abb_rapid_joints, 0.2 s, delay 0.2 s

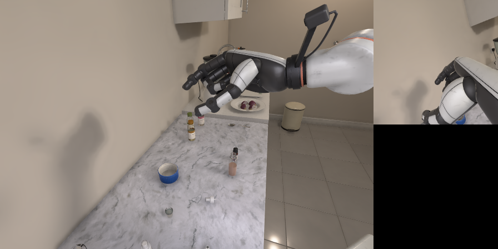R joints -42 -30 116 -21 21 72, 446 383 460, 25 84 -47, 96 -16 23, 54, tips 22 14 177, 22 116 178, 9 62 105, -14 57 94, -30 56 85. Torso joints 453. Camera 72 555 612, 81 -32 -49, -40 -92 -7
MoveAbsJ [-41.7,-30.1,116.1,-21.1,21.2,71.8], vmax, fine, tool0;
g_MoveTo 53.9;
Set_thumb [21.7,13.6,176.6];
Set_index [21.9,115.9,178.3];
Set_middle [8.7,61.7,105.3];
Set_ring [-14.3,56.8,93.8];
Set_little [-30.3,55.6,84.6];
Set_torso [452.7];

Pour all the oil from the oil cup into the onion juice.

MoveAbsJ [-48.9,-27.9,122.0,-51.7,29.9,101.3], vmax, fine, tool0;
g_MoveTo 30.6;
Set_thumb [21.2,29.9,176.6];
Set_index [21.8,100.6,178.3];
Set_middle [8.6,61.5,106.0];
Set_ring [-14.5,56.9,93.7];
Set_little [-29.8,55.1,84.9];
